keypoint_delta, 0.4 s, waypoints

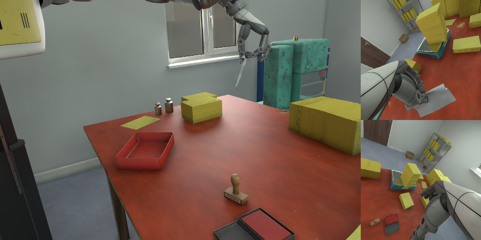R 57 -126 515, 0 100 0, 95 0 -30, 104, tips 9 -10 133, 25 112 135, 7 113 135, -11 113 131. L 210 106 835, -16 99 3, -97 -16 17, 0, tips 15 -31 136, 21 -41 118, 5 -41 114, -11 -86 132. Camera 458, -3 33 94, 100 8 0

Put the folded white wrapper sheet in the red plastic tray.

R500500499501500500501500500 L418546515509500523502500507t501492499i499502498m500501500r500500500
